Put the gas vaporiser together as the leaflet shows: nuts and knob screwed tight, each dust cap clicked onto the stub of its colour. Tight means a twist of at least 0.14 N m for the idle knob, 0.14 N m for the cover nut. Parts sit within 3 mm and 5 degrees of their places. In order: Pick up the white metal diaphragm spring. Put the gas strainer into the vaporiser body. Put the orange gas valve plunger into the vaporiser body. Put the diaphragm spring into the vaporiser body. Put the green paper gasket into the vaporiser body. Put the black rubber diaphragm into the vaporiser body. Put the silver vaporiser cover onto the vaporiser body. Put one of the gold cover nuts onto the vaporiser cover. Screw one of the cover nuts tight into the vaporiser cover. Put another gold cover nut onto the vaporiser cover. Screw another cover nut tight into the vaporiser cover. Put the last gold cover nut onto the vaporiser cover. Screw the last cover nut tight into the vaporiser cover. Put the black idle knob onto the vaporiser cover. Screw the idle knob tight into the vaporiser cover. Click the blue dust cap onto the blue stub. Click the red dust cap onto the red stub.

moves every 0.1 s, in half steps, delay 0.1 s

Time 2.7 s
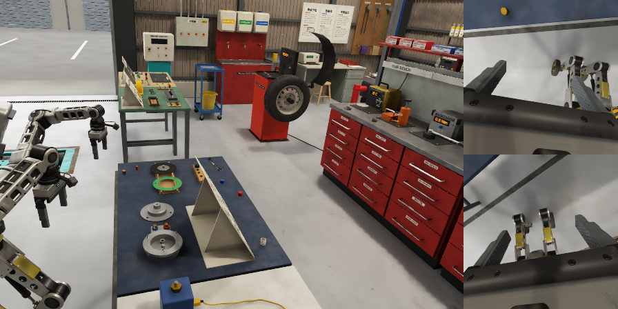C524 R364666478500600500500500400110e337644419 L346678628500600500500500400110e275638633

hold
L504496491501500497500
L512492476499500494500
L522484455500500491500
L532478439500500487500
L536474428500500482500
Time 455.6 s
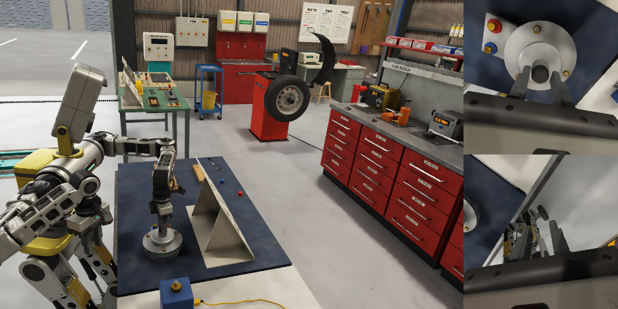C524 R410665440500600500461500408029e362641396 L446695506500600500545500411026e437644577

hold
L499500498500508500500
L499500498500546500500
L500502500500586500500e500498500
L500502500500604500500
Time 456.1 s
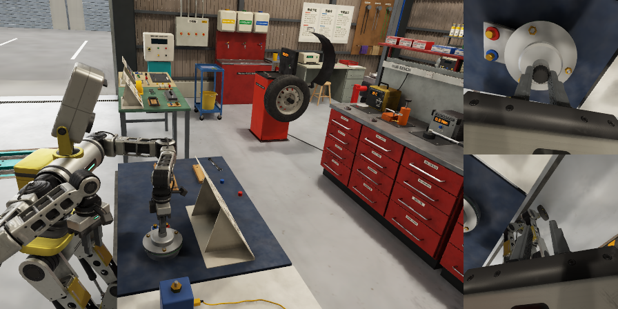C524 R410665440500600500461500408029e362641396 L446695506500600500524500403026e437644577

L500502500500608500500
L500500500500608500500
L500500500500608500500e499496503
L500500500500608500500
L500500500500608500500
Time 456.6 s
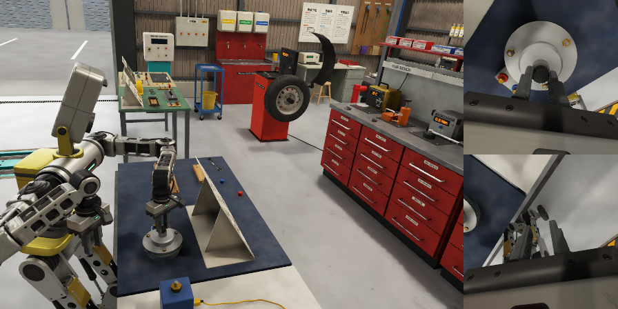C524 R409665440500600500461500408029e362641396 L446695506500600500431500427026e437644577

L501500502500608500500
L501500502500608500500
L501500502500608500500e500496500
L501500502500608500500
L501500502500608500500
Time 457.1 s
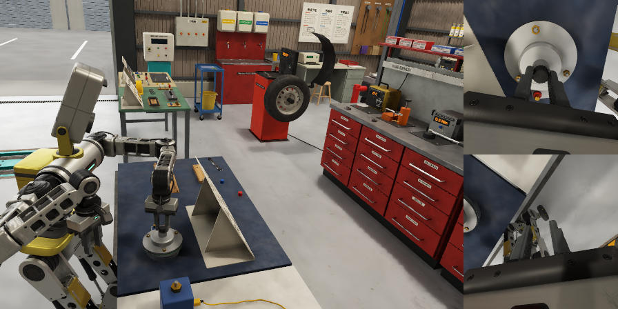C524 R410665440500600500461500408029e362641396 L446695505500600500402500519026e437644577

L501500502500608500500
L500500500500608500500e499496503
L500500500500608500500
L500500500500608500500
L501500502500608500500
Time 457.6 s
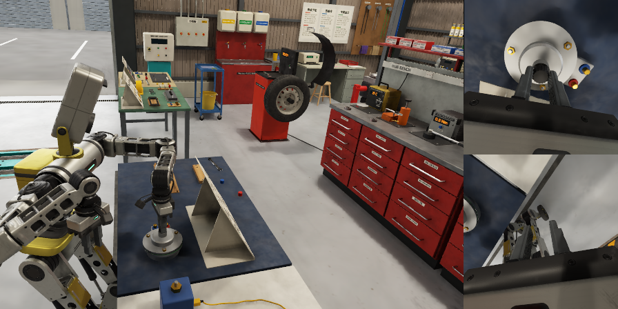C524 R409665440500600500461500408029e362641396 L446695506500600500463500593026e437644577

L500500500500608500500
L500500500500608500500e500496500
L500500500500608500500
L500500500500602500500
L502500499500564500500
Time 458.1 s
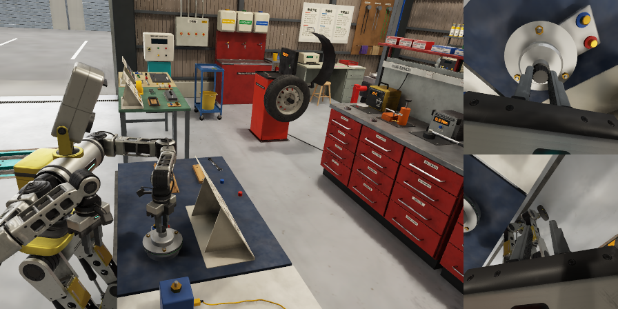C524 R410665440500600500461500408029e362641396 L446695506500600500558501582026e437644577

L502500499500524500500
hold
hold
L500500500500500500514
L500500500500500500508
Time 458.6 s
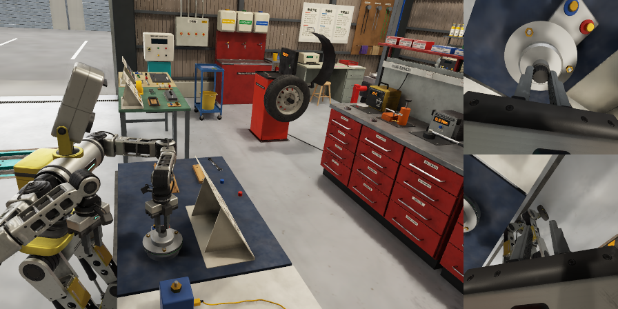C524 R409665440500600500461500408029e362641396 L446695506499600500573501569027e437645577

hold
hold
L500500500500492500500
L500500500500454500500
L500502500500414500500e502496499
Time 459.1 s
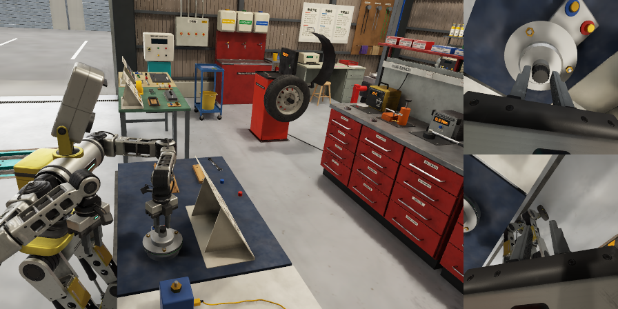C524 R410665440500600500461500408029e362641396 L446695506499600500568501573034e437645577

L500502500500396500500
L502500499502394499500
L502498499500392500500
L500498500500392500500e502496499
L498500501500392500500
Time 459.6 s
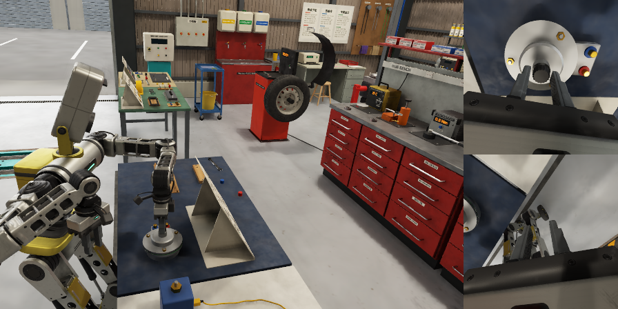C524 R410665440500600500461500408029e362641396 L446695506500600499479501598034e437645577

L498500501500392500500
Re500502500 L500500500500392500500e500496500
L500500500500392500500
L502500499500392500500
L502500499501392502500
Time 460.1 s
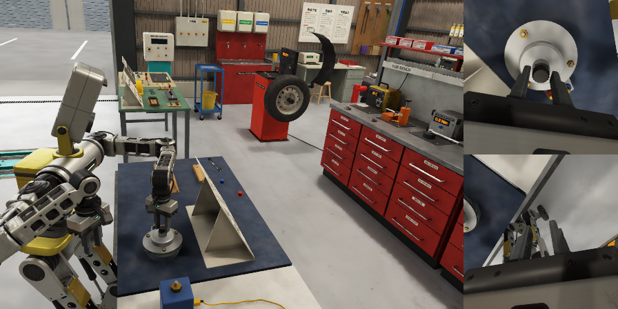C524 R409665440500600500461500408029e362641396 L446695506501600500406501535034e437644577

L502498499501392502500e498496501
L500498500500392500500
L500500500500392500500
L500502500500392500500
L500502500500392500500e500498500
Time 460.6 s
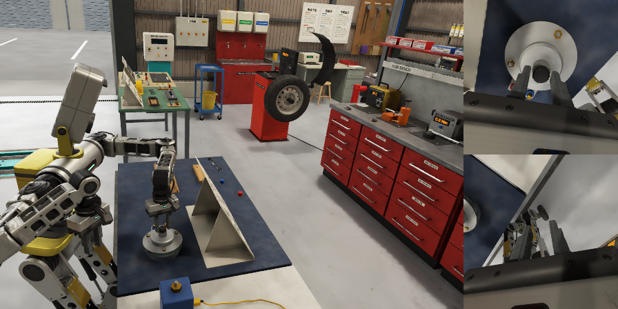C524 R409665440500600500461500408029e362641396 L446695506500600500420500440034e437644577

L498500501500392500500
L500500500500392500500
L500500500500392500500e500500500
L500500500500392500500
L500498500500398500500
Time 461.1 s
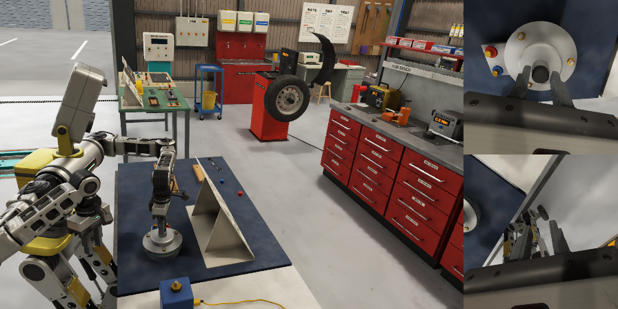C524 R410665440500600500461500408029e362641396 L446695506500600501508501400034e437644577

L500500500500436500500
hold
L500500500
L500500500500500500485
hold
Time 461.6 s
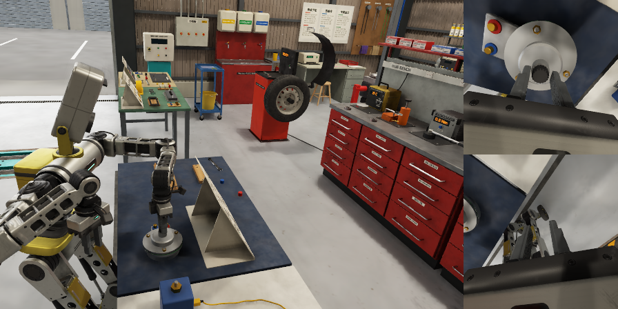C524 R410665440500600500461500408029e362641396 L446695506500600501544501410030e437644577

hold
hold
L502500499500508500500e499492503
L500500500500544500500e500494500
L500500500500584500500
L500500500498604501500
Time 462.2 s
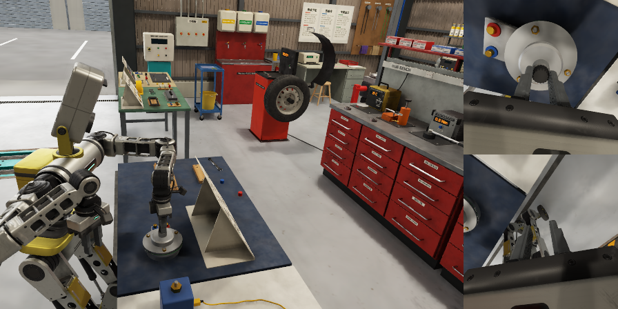C524 R409665440500600500461500408029e362641396 L446695506500600501532501405027e437643577

L499502498498608501500
L500502500500608500500e500498500
L500502500500608500500
L500502500500608500500
L500502500500608500500
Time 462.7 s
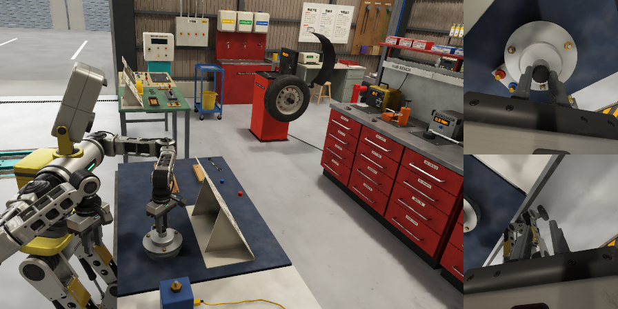C524 R410665440500600500461500408029e362641396 L446695506500600501439501421027e437644577

L500502500500608500500e501500502
L501502502500608500500
L501502502500608500500
L501502502500608500500
L501502502500608500500e501498502
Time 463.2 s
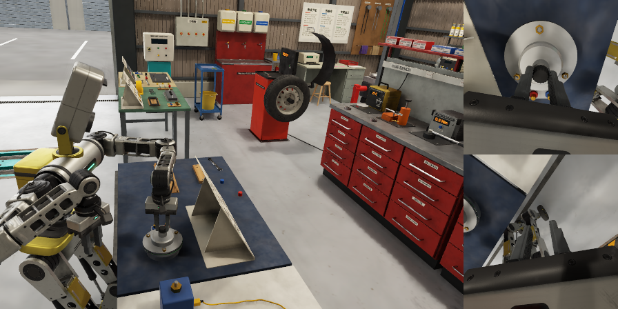C524 R409665440500600500461500408029e361641396 L446695505501600500400501509027e437644577

L503504501500608500500
L503502501500608500500
L503502501500608500500
L503502501500608500500e502498499
L502502499500608500500
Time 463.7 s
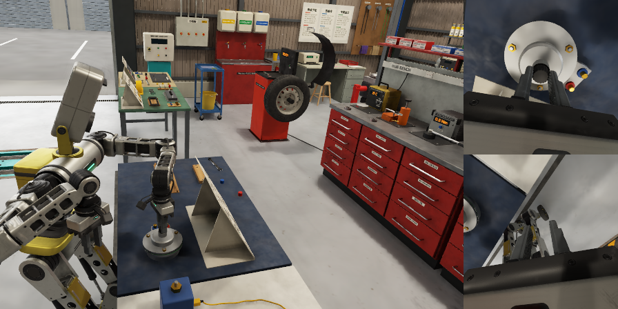C524 R409665440500600500461500408029e361641396 L446696506500600499454501589027e437645577

L502502499500608500500
L502502499500608500500
L502502499500608500500e501498497
L501502497500602500500
L503502496500564500500
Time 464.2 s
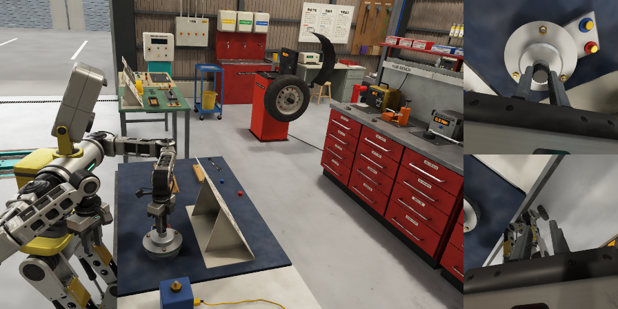C524 R409665440500600500461500408029e362641396 L446696506499600499550501587027e437645577

L503502496500524500500
hold
hold
L502500499500500500500
hold
hold
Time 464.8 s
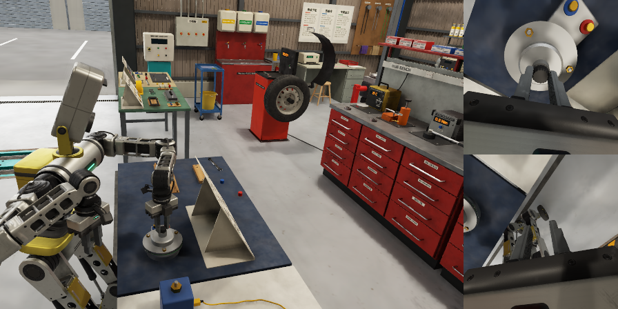C524 R409665440500600500461500408029e362641396 L446696506499600500573501568027e437645577

hold
L500500500500500500500
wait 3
L500500500500500500515
L500500500500500500508
hold
L500500500500470500500
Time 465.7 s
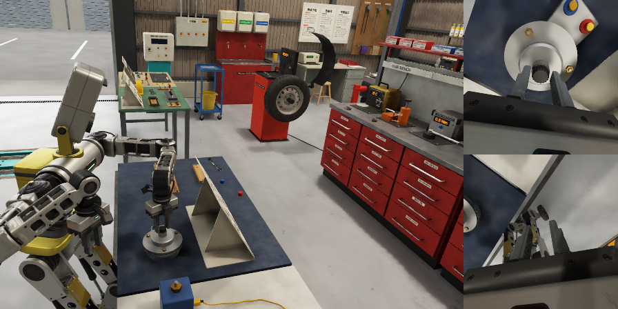C524 R410665440500600500461500408029e362641396 L446696506499600500573501568035e437645577

L502502499500426500500
L500502500502400499500
L500500500502392499500
L500500500500392500500e501494502
L500500500500392500500
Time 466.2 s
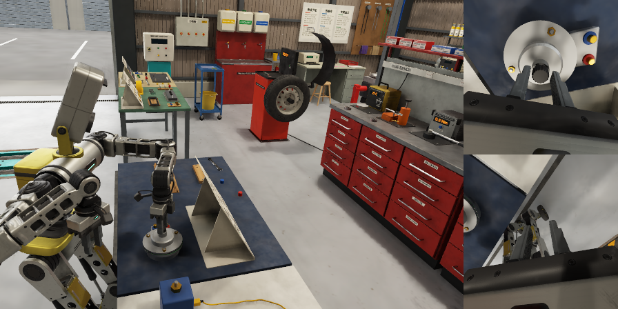C524 R410665440500600500461500408029e362641396 L446696506500600500507500600035e437645577

L500500500500392500500
L499500498500392500500
L499500498500392500500
L500500500500392500500
L500500500500392500500e501494502
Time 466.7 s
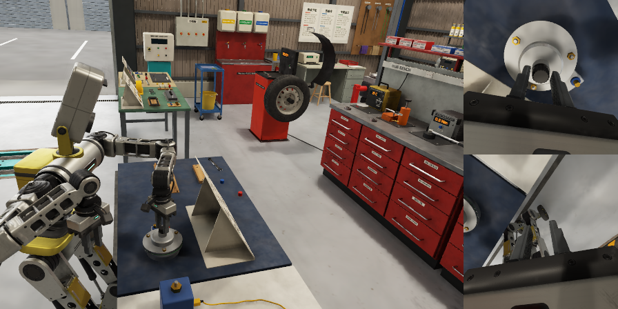C524 R410665440500600500461500408029e362641396 L446696505500600500420500560035e437645577

L500500500500392500500
L500500500500392500500
L500500500500392500500
L502500499500392500500
L502502499500392500500e500496500
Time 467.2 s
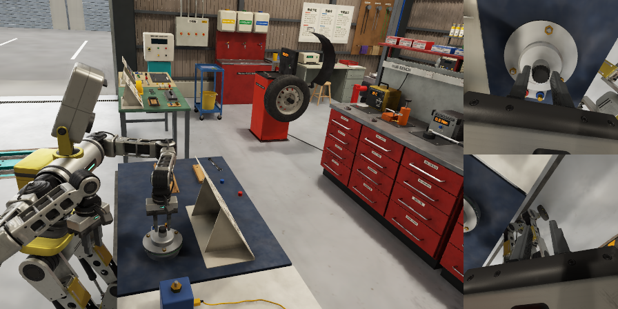C524 R410665440500600500461500408029e362641396 L446696506501600500407501464035e437645577

L500502500500392500500
L498500501500392500500
L498500501500392500500
L500500500500392500500
L500498500498392501500e501498497
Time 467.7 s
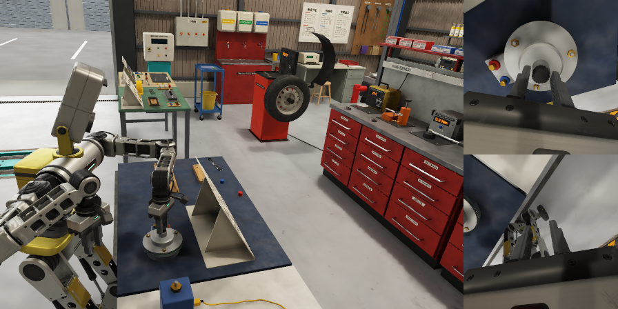C524 R410665440500600500461500408029e362641396 L446696506501600501480501402035e437646577

L500498500498392501500
L500498500500420500500
L500500500500464500500
L500500500500492500500
L500500500500500500485
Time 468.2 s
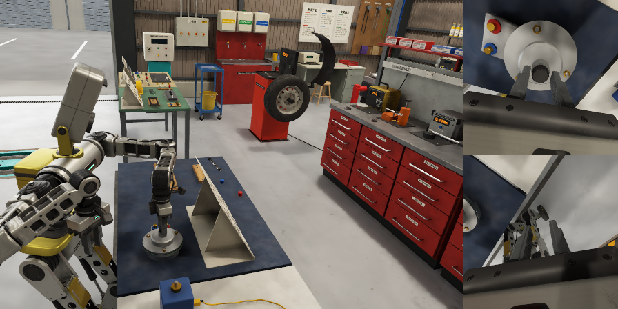C524 R410665440500600500461500408029e362641396 L446696506500600500545500410035e437646577

L500500500500500500500
hold
hold
hold
L500500500500528500500
L500500500500572500500
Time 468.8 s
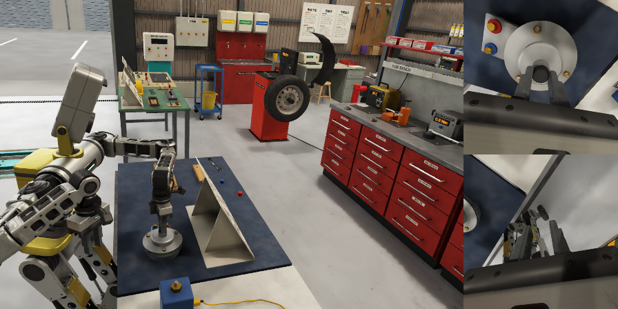C524 R410665440500600500461500408029e362641396 L446696506500600500543500410026e437646577

L500500500500600500500
L500500500500606500500e500496500
L500500500500608500500
L500500500500608500500
L500500500500608500500
